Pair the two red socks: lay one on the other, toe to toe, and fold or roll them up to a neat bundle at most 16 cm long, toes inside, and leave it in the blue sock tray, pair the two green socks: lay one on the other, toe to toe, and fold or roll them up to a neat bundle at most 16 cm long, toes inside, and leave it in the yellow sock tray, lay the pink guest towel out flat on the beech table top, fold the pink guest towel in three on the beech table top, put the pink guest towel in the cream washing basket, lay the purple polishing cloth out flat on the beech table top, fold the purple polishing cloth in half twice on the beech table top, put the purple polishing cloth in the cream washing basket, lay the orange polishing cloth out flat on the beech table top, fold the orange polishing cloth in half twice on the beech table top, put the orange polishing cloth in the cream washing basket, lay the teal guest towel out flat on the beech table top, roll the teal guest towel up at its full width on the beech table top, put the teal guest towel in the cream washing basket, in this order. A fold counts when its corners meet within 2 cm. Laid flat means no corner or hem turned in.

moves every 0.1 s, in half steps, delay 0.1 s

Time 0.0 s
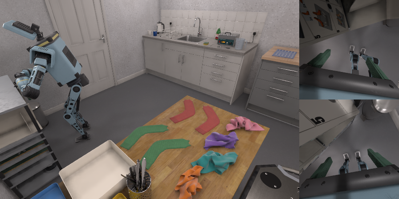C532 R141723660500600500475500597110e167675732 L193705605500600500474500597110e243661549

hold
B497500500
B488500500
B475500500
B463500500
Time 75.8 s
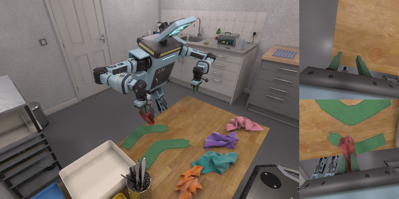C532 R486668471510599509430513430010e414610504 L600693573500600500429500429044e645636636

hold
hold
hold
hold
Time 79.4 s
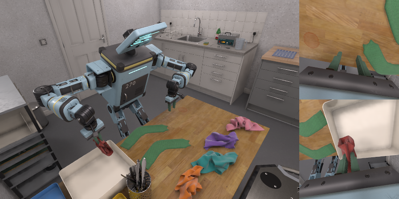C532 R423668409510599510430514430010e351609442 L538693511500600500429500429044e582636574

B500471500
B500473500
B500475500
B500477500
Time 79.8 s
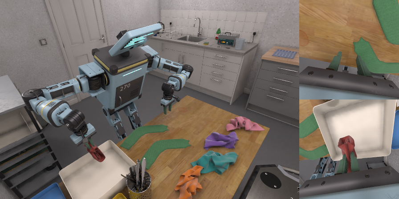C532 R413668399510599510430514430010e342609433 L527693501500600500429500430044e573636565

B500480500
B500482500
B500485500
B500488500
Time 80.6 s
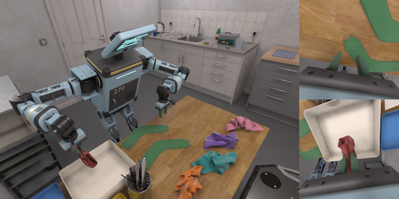C532 R405668391510599510430514430010e333609424 L519693493500600500429500430044e564636555

hold
B500499500
B500497500
B500497500
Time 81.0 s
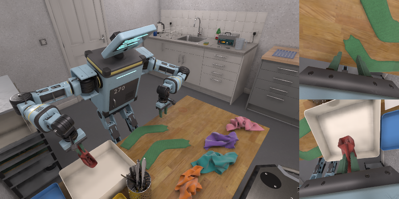C532 R405668391509599509430513430010e333609424 L519693493500600500429500430044e564636555

B500496500
B500496500
B500496500
B500495500
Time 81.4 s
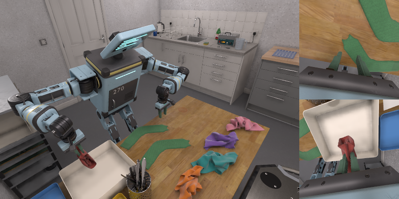C532 R404668390510599510430513430010e332609423 L518693492500600500429500429044e563636554

B500494500
B500494500
B500493500
B500493500
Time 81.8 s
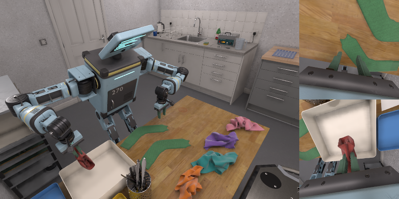C532 R402668388510599510430514430010e330609421 L516693490500600500429500430044e561636553

B500492500
B500492500
B500491500
B500491500
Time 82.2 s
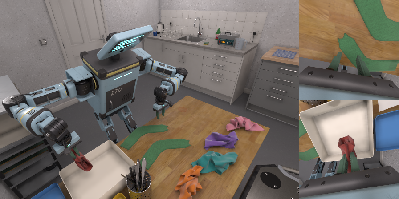C532 R399668385510599510430514430010e328609419 L513693487500600500429500430044e559636550

B500491500
B500490500
B500490500
B500490500
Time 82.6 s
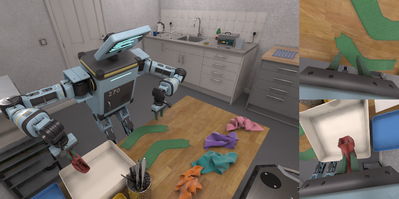C532 R396668383510599509430513430010e325609416 L511693485500600500429500430044e556636547

B500490500
B500489500
B500489500
B500489500
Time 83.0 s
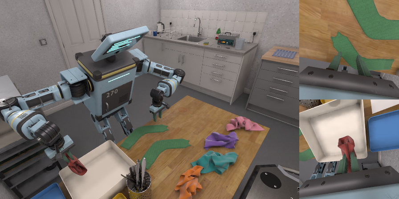C532 R393668379510599509430513430010e322609413 L507693481500600500429500430044e553636544

B500489499
B500489499
B500489500
B500489501
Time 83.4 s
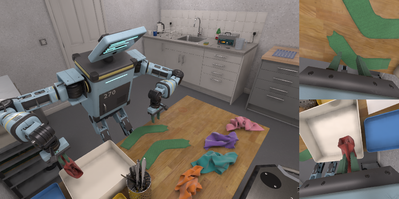C532 R390668376510599510430514430010e318609410 L504693478500600500429500430044e549636541

B500489500
B500489500
B500489500
B500489500
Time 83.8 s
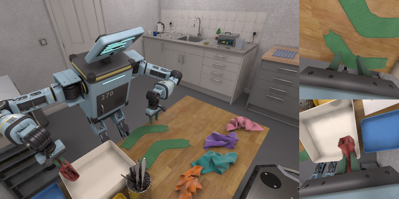C532 R386668373510599510430513430010e315609406 L501693475500600500429500430044e546636537

B500489500
B500490500
B500490500
B500490500
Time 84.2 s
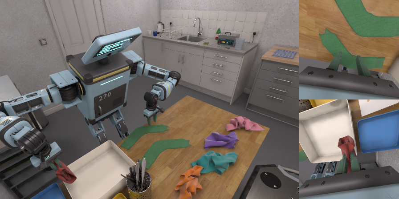C532 R383668370510599510430514430010e311609403 L498693472500600500429500430044e542636534

B500491500
B500491500
B500492500
B500492500
